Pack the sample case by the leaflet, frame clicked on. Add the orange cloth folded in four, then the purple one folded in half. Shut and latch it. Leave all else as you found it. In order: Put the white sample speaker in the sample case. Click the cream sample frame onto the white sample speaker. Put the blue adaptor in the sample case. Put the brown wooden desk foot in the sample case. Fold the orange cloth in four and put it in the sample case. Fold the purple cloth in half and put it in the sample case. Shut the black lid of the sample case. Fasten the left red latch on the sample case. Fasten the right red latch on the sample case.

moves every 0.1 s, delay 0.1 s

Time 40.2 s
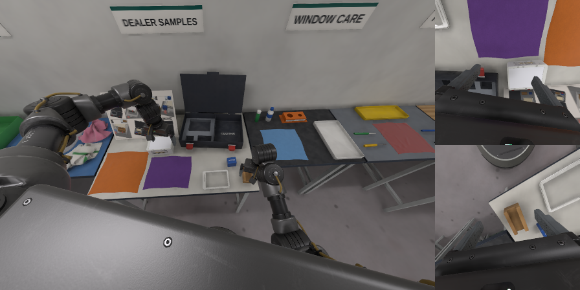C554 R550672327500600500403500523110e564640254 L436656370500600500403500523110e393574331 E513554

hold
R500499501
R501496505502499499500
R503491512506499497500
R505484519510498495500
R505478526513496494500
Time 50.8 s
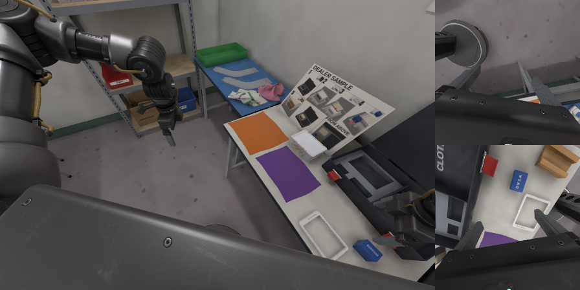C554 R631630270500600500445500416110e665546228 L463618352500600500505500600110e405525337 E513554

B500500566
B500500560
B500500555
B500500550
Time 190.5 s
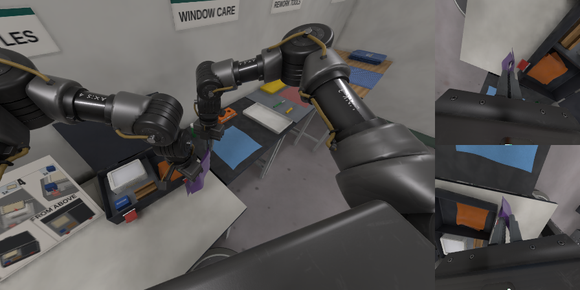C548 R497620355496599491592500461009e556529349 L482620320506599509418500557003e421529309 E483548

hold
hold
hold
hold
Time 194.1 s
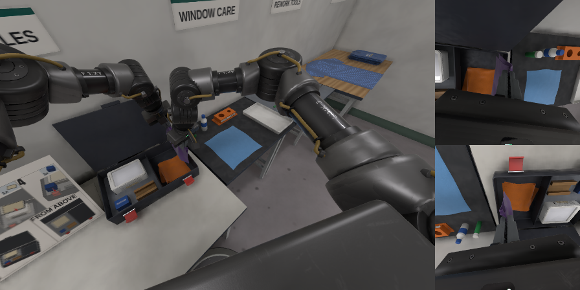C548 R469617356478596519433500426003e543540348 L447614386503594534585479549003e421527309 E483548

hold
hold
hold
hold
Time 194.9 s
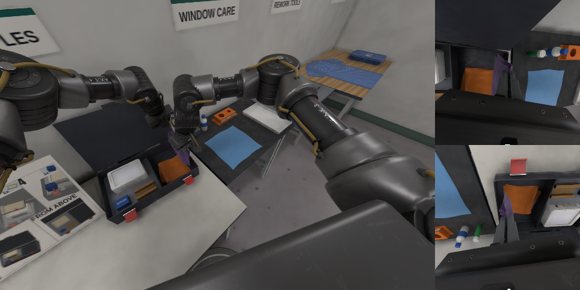C548 R471625357478596519433500425003e544545349 L449622387503594534585479549003e422534311 E483548

R503531498e500519501 L500532498
R497531493e494518499 L495530494501499500500
R489529489 L488528490
R484527486 L483526487
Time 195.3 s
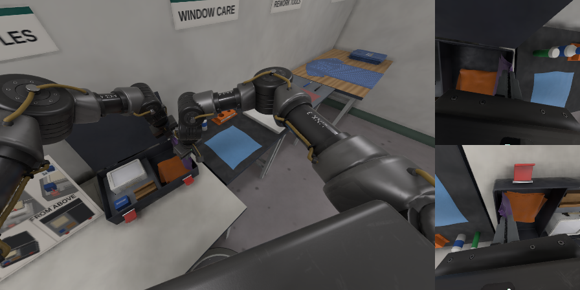C548 R469637355478596519433500425003e541553349 L447634384503594534584479550003e419542311 E483548

R482525485 L481525487
R482526485 L481526486
R482526485 L482526486
R483525485 L482524487
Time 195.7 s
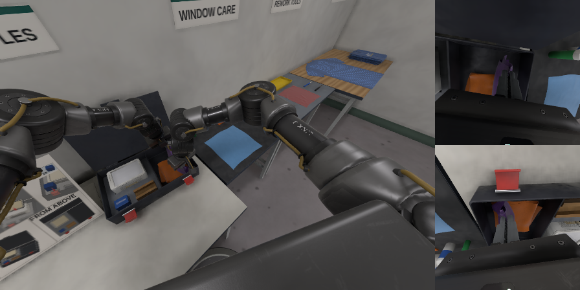C548 R462648349478596519433500425003e533561345 L439646378503594534584479550003e410548309 E483548

R485520487 L485519489e482517494
R488515490 L487514491
R490511491 L489511492
R493509492 L492509493e489510495
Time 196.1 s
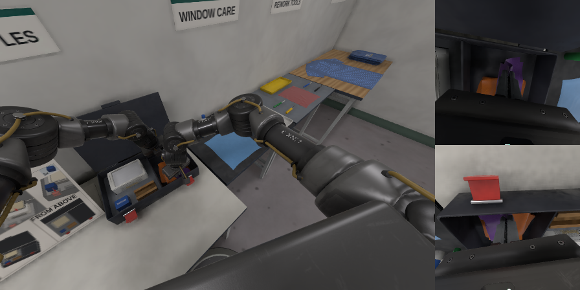C548 R456657344478596519434500425003e527567342 L434654374503594534584479550003e404554307 E483548

R496505495 L495504497
hold
hold
hold
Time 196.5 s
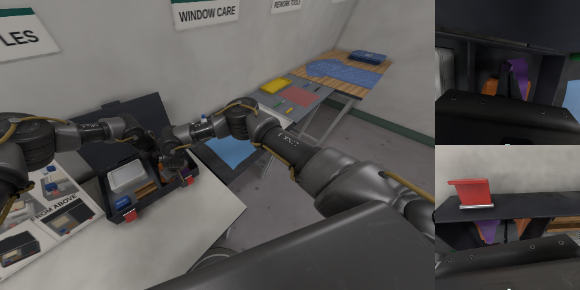C548 R454658343478596520434500425003e525568341 L432655373503594534584479550003e402556306 E483548

R498501497 L497500498
R495501495 L494500496
R494501494 L493500495
R495500495 L494500496
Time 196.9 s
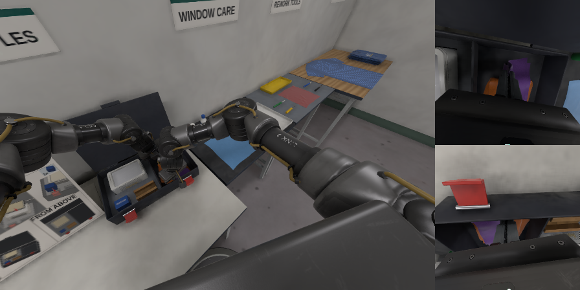C548 R453658342478596520434500425003e523569340 L430655372503594534584479550003e400556305 E483548

R497500496
R500500498500500500515 L499499500500500500515
hold
R501500500
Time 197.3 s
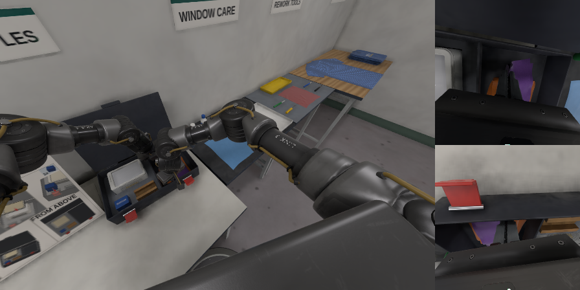C548 R452658341478596520434500425004e522569339 L429655371503594534584479550011e399555304 E483548

hold
hold
hold
R499499499 L500499499
R494497495 L494498495
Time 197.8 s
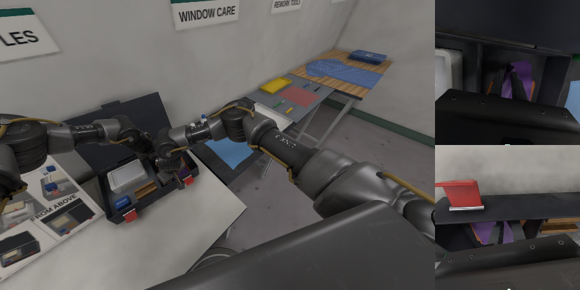C548 R452658341478596520434500425018e522569339 L429655371503594534584479550018e399555304 E483548

R489493491 L489494491
R491481493e492486498 L491481493
R497468498e498476503 L496468497
R503460503500499500500e504473506 L500461497
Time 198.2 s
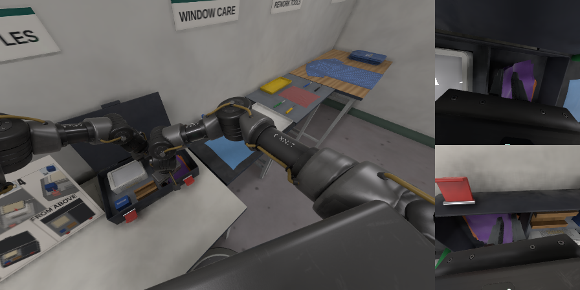C548 R449650339478596520434500425018e520563339 L426647369503594535584479550018e395550302 E483548

R508461506500497498500e506473506 L500462490499500501500
R512468511503488494500e503470504 L492473472497500501500
R515477515506477489500 L484486453494499500500e472482478
R518481519507471487500 L479493443493498500500e469484474
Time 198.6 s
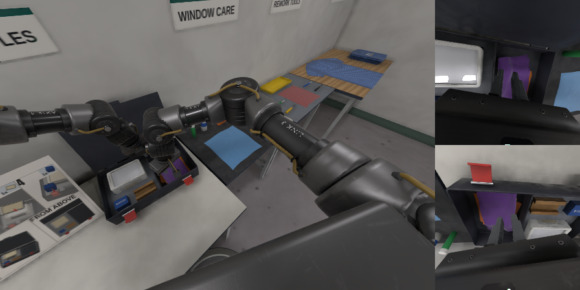C548 R453636343482596520449509415018e521550341 L422635357502595531584482551018e385539295 E483548

R521481522507470486540 L479494441494499500532e469486472
R525482524507469485540 L480498439493499500500e469490469
R524481525508469485540 L480497439493499500500
R523482524508469486540 L480497438493499500500
